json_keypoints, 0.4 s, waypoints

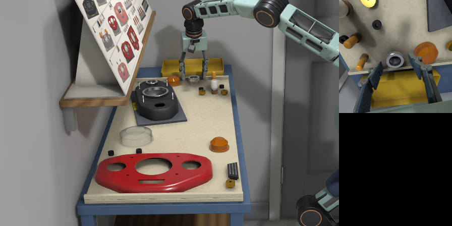R 591 -404 52, 4 -25 -97, 98 17 0, 70. Base. Camera 524 1719 809, 7 -91 -40, -100 -6 -5
{"arm": {"points": [585.8, -373.7, 168.0, 546.7, -411.8, 52.1, 635.0, -396.2, 51.8]}, "base": [0.0, 0.0, 0.000]}

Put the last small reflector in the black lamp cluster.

{"arm": {"points": [585.7, -373.5, 169.1, 564.5, -408.6, 53.2, 617.3, -399.2, 53.1]}}
